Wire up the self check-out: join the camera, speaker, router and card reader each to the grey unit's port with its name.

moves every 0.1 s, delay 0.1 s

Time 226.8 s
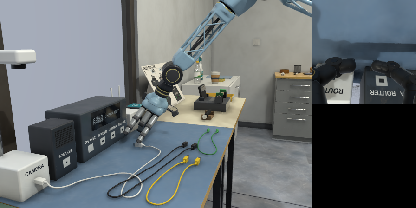C512 R485583527455588514470499405027t500474657i530624658m500524660r470624657e595440497

Ri500501499
R499501498
Ri500502498
Ri500502498
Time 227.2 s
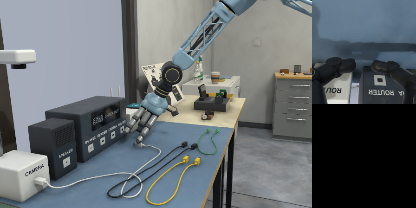C512 R485583526455588513470499405027t500474657i530623659m500524660r470624657e595439497

Ri500502497
hold
Ri500498501
Ri500497501
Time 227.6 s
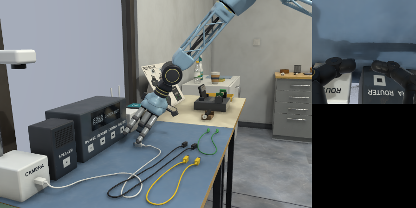C512 R485583526455588514470499405027t500474657i530623659m500524660r470624657e595439497

Ri500498501
R500503500i500505493
Ri500507492
R499504499i500507491
